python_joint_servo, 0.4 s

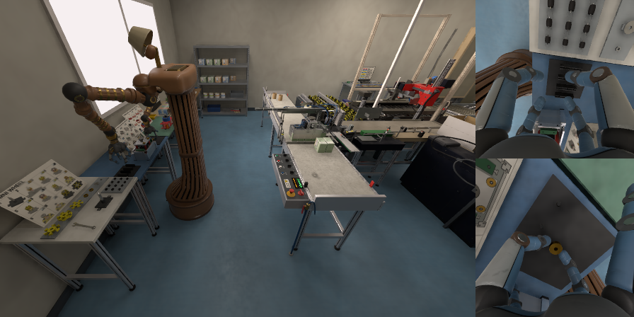R joints 58 78 -138 118 50 -63 -96, 435 -302 27, -1 -10 -99, -99 11 0, 30, tips 0 -24 179, 146 0 157, 0 25 179, -145 0 158. L joints 61 113 -147 137 59 -36 -48, 387 387 196, 0 0 -100, 61 79 0, 66, tips 0 42 179, 43 0 179, 0 -43 179, -43 0 179. Torso joints 527. Base. Camera -602 1650 1101, -1 -82 -58, -100 1 0
right.servo_j([1.007, 1.353, -2.416, 2.053, 0.870, -1.096, -1.673])
right.gripper.move(0.030)
right.move_thumb(0.000, -0.024, 0.179)
right.move_index(0.146, 0.000, 0.157)
right.move_middle(0.000, 0.025, 0.179)
right.move_ring(-0.145, 0.000, 0.158)
left.servo_j([1.065, 1.969, -2.560, 2.391, 1.032, -0.629, -0.835])
left.gripper.move(0.066)
left.move_thumb(0.000, 0.042, 0.179)
left.move_index(0.043, 0.000, 0.179)
left.move_middle(0.000, -0.043, 0.179)
left.move_ring(-0.043, 0.000, 0.179)
torso.move(0.527)
base.move(0.000, 0.000, 0.000)

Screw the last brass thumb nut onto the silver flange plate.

right.gripper.move(0.009)
right.move_thumb(0.000, -0.017, 0.179)
right.move_index(0.146, 0.000, 0.158)
right.move_middle(0.000, 0.022, 0.179)
left.gripper.move(0.065)
